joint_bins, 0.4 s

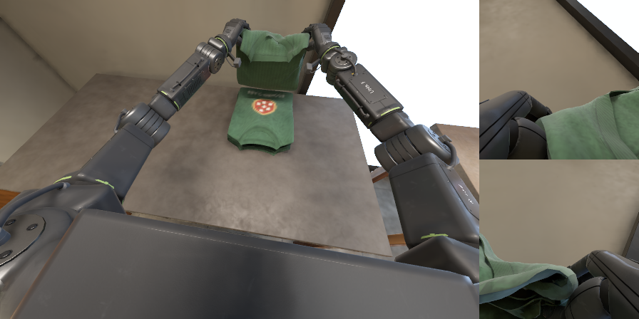R joints 70 24 -63 56 -45 -3 115, 801 -111 304, 75 40 -52, 51 14 85, 6, tips 15 32 103, 19 52 106, 3 50 105, -11 46 103, -24 45 92. L joints 65 19 -50 56 40 -5 18, 801 92 302, 75 -40 -52, -51 14 -85, 5, tips 15 -33 103, 16 -52 105, 3 -49 105, -11 -46 103, -23 -46 92. Torso joints 751. Base. Camera 122 10 584, 49 8 -87, 16 -99 0

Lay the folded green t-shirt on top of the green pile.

125 126 133 126 125 130 125 0 128 128 128 128 128 128 128 128 128 128 128 128 128 128 128 128 127 127 126 129 130 128 0 128 128 128 128 128 128 128 128 128 128 128 128 128 128 128 128 128 128 128
